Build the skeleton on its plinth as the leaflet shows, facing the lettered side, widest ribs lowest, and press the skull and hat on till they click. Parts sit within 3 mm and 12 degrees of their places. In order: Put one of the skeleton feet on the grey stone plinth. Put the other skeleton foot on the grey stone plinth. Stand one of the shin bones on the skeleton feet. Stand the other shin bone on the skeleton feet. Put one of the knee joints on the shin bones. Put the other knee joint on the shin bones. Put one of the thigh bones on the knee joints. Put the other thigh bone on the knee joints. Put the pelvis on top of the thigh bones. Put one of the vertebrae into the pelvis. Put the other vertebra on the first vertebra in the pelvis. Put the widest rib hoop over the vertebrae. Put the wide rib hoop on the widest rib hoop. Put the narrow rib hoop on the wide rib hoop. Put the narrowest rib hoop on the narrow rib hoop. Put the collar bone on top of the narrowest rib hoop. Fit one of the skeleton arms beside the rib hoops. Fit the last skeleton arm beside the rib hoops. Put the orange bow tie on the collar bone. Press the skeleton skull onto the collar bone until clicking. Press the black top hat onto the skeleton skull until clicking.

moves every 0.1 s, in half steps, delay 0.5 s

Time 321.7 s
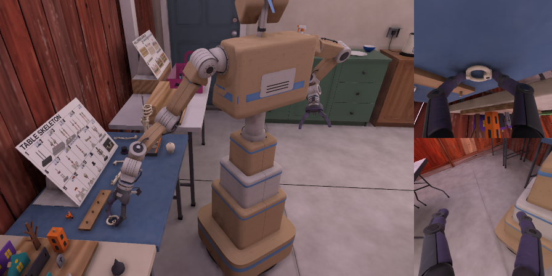C532 R644679569485550415409526532126t500426646i500574647e680595626 L405715440464586464571500430047t500523647i500460646e456640514

L501492506502496499500t500482494
L502480511500488500500t500483494i500528494
L502470522500472500500
L503462538500458500500
L506456558502450499500
L507450571502442499500e458460569
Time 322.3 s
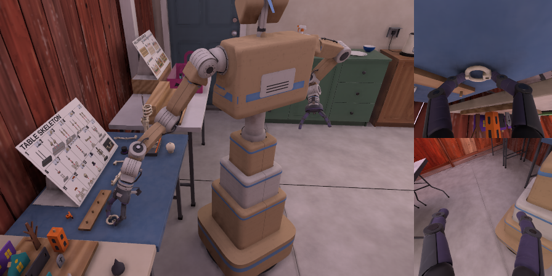C532 R644679569485550415409526532126t500426646i500574647e680595626 L404716440464586464571500430043t500521645i500462646e456640515

L505442584503436498500e447442571
L508440592503432498500
L510440591505430497500
L510440588505428497500
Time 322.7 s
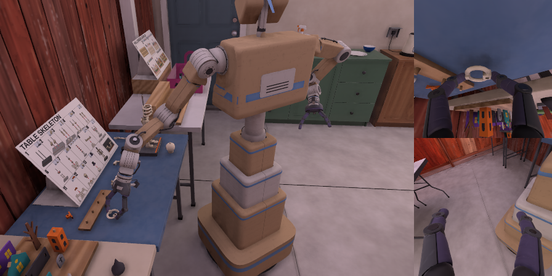C532 R644679568485550415409526532126t500426646i500574647e680595626 L405710445471586458583501445043t500521646i500462646e453639522

L510442584503428498500e449408527
L510444581504432500500e447390524
L508446577504436500500e454388513
L508448573504436500500e463396497
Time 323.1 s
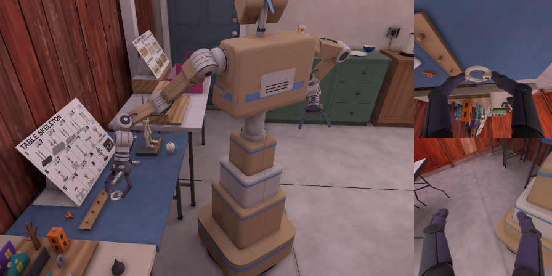C532 R644679569485550415409526532126t500426646i500574647e680595626 L407697466495587451600502494043t500521646i500462646e442624540

L507448571503438501500e470406490
R502498499 L507450568502440499500e477416482
L507448568502438499500e484414475
L507446571502436499500e487420472
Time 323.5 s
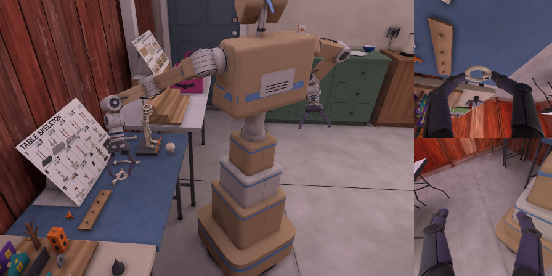C532 R644679569485550415409526532126t500426646i500574647e680595626 L409686482516589457592502538043t500521646i500462646e434609546

L509444575502434499500e492428472
L509442579500430500500e499428472
L508442580501428497500
L509440579501426497500
